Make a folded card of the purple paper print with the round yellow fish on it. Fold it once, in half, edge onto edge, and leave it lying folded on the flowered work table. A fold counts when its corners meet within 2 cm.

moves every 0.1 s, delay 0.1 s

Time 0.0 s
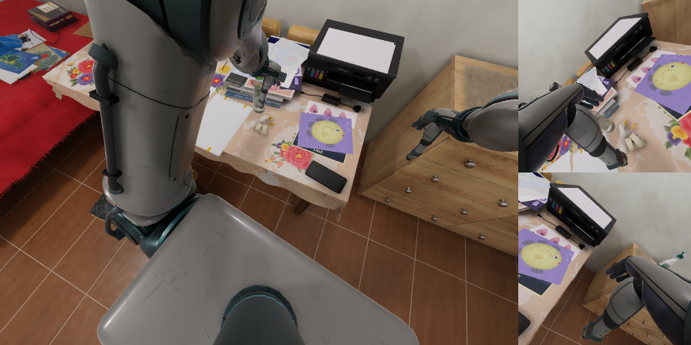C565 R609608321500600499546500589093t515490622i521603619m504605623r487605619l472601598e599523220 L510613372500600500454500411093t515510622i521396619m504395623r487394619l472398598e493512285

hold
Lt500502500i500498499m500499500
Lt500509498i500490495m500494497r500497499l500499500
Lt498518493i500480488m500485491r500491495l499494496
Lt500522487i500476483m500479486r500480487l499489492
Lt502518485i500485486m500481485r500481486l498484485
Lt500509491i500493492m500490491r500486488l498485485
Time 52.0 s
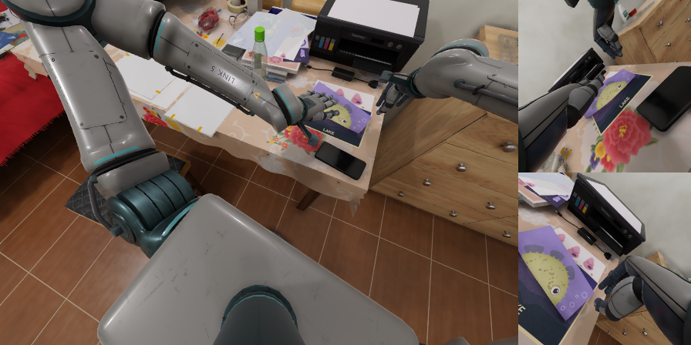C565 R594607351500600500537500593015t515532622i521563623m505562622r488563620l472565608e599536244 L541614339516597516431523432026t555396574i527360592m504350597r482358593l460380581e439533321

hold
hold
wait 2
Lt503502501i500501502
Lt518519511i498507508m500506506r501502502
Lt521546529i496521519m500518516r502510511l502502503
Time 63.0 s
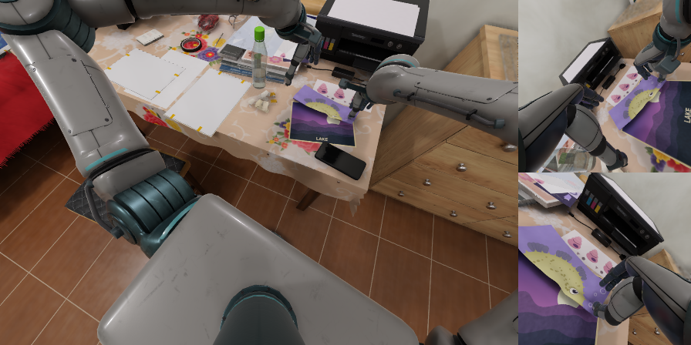C565 R579621358500600500542500591031t515525622i521570623m504571623r487571620l472573608e589538257 L532588367503600502430504429093t515510622i521397619m504395623r488394620l472398598e432534318

R500512500
R500511499
R500510500
R500509500
R500508500
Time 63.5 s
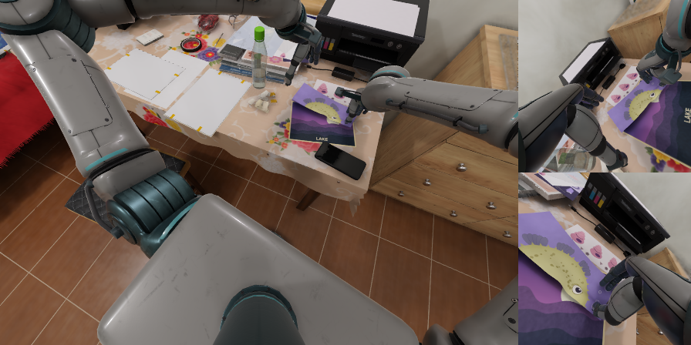C565 R579626358500600500542500591031t515524622i521571623m504571623r487571620l472573608e589540259 L532588367503600502430504429093t515510622i521397619m504395623r488394620l472398598e432534318

R500507500
R500506500
R500505500
R500504500
hold
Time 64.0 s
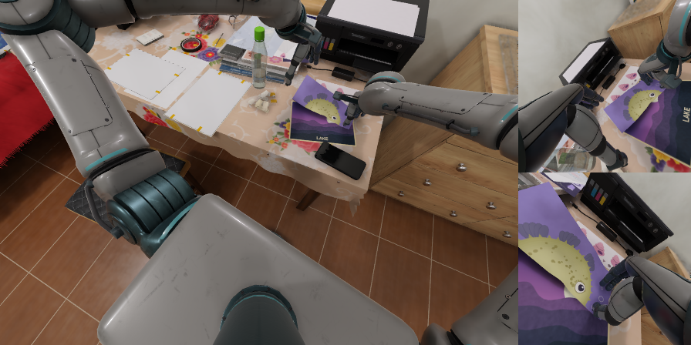C565 R579628358500600500542500591031t515524622i521571623m504571623r487571620l472573608e588540260 L532588367503600502430504429093t515510622i521397619m504395623r488394620l472398598e432534318

hold
Rt501500500
hold
hold
hold
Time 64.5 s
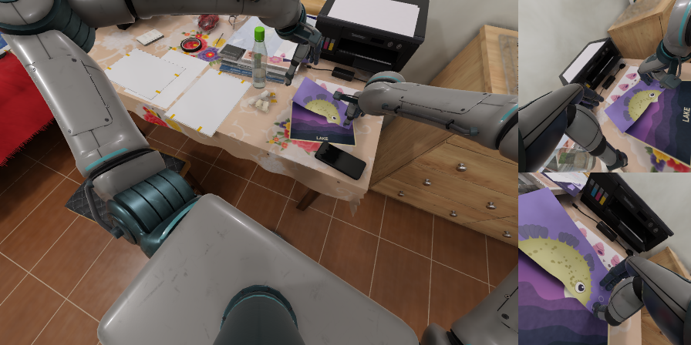C565 R579628358500600500542500591031t515524622i521571623m504571623r487571620l472573608e588540260 L532588367503600502430504429093t515510622i521397619m504395623r488394620l472398598e432534318

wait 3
R500499500m499500500e503501499
R500494500t501501500e503499497
R501487500e501496496
R500480500e501493494
R500474500m501500500e501491493
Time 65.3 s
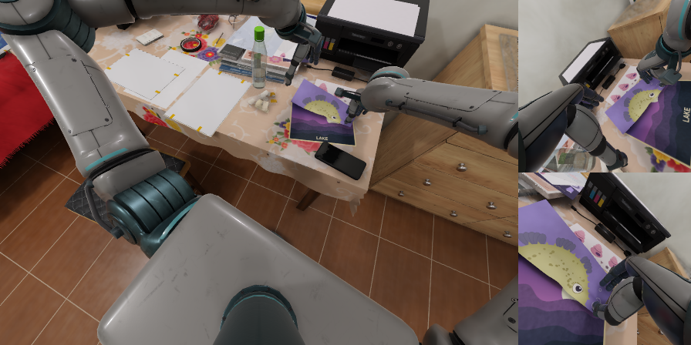C565 R579623358500600500542500591031t515525622i521571623m503571623r487571620l472573608e589539258 L532588367503600502430504429093t515510622i521397619m504395623r488394620l472398598e432534318

R500470500t499500500e501490492
R500471500e501491492
R499475500e500493494
R500486500
R500495500
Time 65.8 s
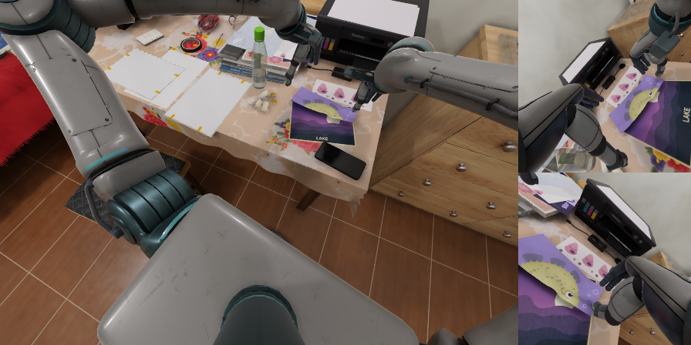C565 R579610358500600500542500591031t515525622i521571623m504571623r487571620l472573608e589535254 L532589367503600502430504429093t515510622i521397619m504395623r488394620l472398598e432534318

hold
hold
R505489496 L502509494500495500500t500492500i500505501m500507500r500506500l500504502
R511479491 L505518488500490501500t500486500i500511503m500513500r500512500l500508504
R520479483500496500500 L508523483500488501500i500509502m500513500
R527487478500493500500e526502472 L508526481499487501500t500488500i500506502m500512500r500509499l500505502e521485496
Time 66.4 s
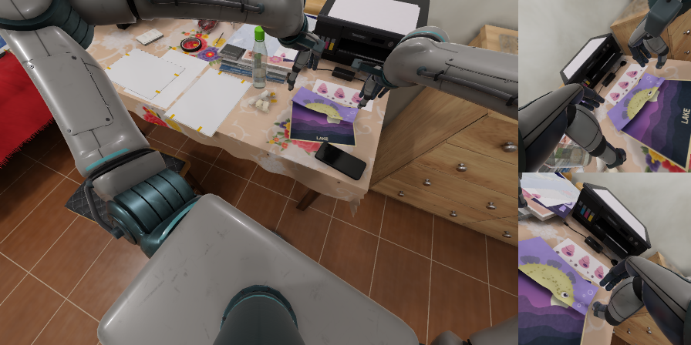C565 R582604355500600500541500591031t515525622i521571623m504571623r487571620l472573608e593532248 L534594364502600502437503422081t515500622i521404621m504404623r488403620l472404601e437529317

R530494476500491500500 L509528481499486501500t500494500i500509501m500501500r500511500l500507503e525485497
R531499475500490500500 L509528482499485501500t500493500i500513501m500501500l500508503
R532500475500489500500 L508528483499485501500t499500500i500507501m500505500r500503500l500498499
R533499474499489500500 L507529484499486501500t499500500m500505500r500501500l501502501
R532499474499490500500e522519469 L505533487500491501500t500499500m500505500l501500500e530497502
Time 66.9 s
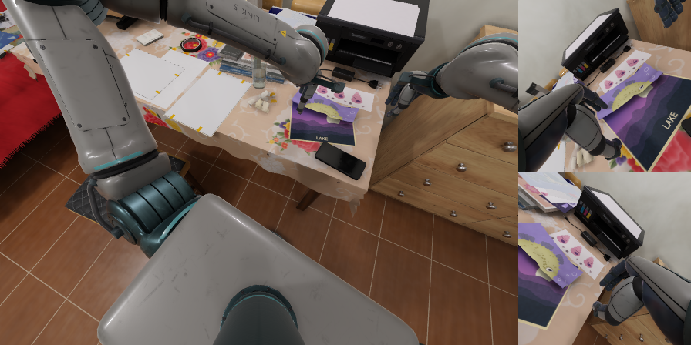C565 R599601342500600501523499597031t515525622i521571623m504571623r487571620l472573608e608538231 L538609354500600501460501408062t515491622i521417623m504413623r488414620l472410604e454521314

R530500475500490500500 L503536492500495500500t500497500l500505502e524505507
R525500480500491500500 L501532497t501490499i500504500m500503500l500503501e518507508
R518500486499494500500 L500524499t500499500i500500499m500501500e512507507
R509499493499497500500 L500512500t500493500i500501500m500502500
R503500498 L499504500t500504500i500497500m500499500
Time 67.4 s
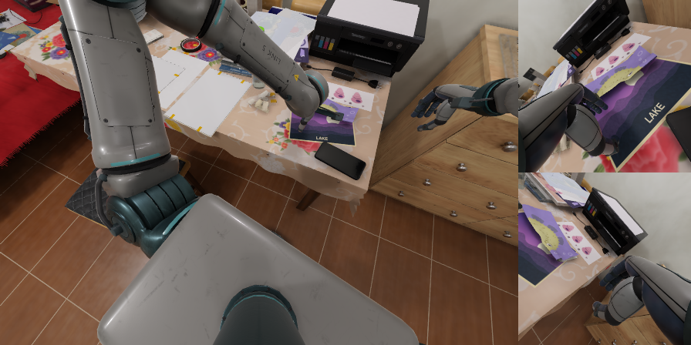C565 R612601331500600500508500600031t515525622i521571623m504571623r487571620l472573608e614545220 L539625351500600500466500406054t515486622i521418623m504417623r488415620l472414605e462524318

R500500500
L500500500i500499500
hold
L500503500
L500506500
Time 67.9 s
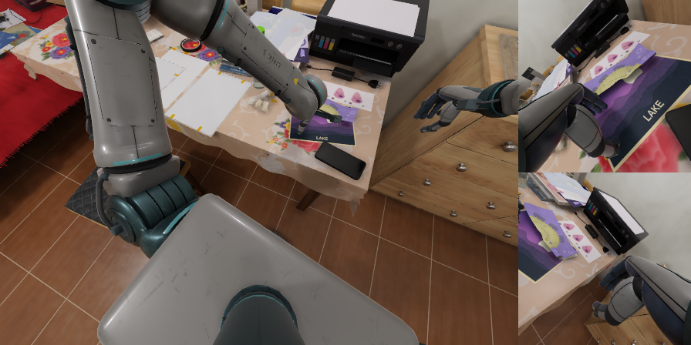C565 R613601331500600500508500600031t515525622i521571623m504571623r487571620l472573608e614545220 L539625351500600500466500406058t515489622i521416623m504416623r488415620l472414605e462524318

L500507500
L500505501
L501502501500501500500
L502503502500502500500t500497500m500501500r500506500l500505501
L504503505500503500500t500493500i500502500m500502500
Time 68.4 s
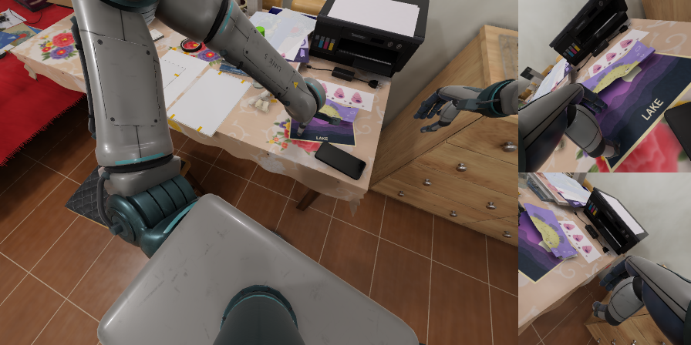C565 R613601331500600500508500600031t515525622i521571623m504571623r487571620l472573608e615545221 L540627352500600500465500406058t515489622i521416623m504416623r488416620l472416606e464525319

L506503508500505500500t501489499i500504500m500503500
L508503509500506500500t501491499r500502500
L509503510500507500500t500495500m500501500r500502500l500501501
L510503510500507500500t500500501r500503500l500502501
L509503510500507500500t500502501m500500501l500503501
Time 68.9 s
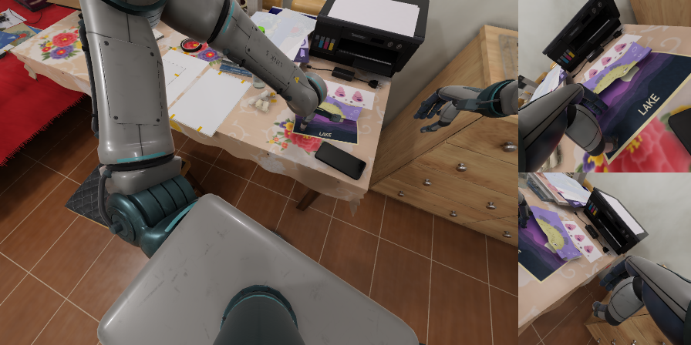C565 R613601331500600500508500600031t515525622i521571623m504571623r487571620l472573608e615545221 L544627356500600500455500411048t515483621i521420623m504421622r488422620l472420607e464528321

L509503510500507500500r500502500
L508503510500506500500m500501500r500502500l500502500
L507503507500504500500r500502500l500502500
L505503505500503500500
Lt501498500
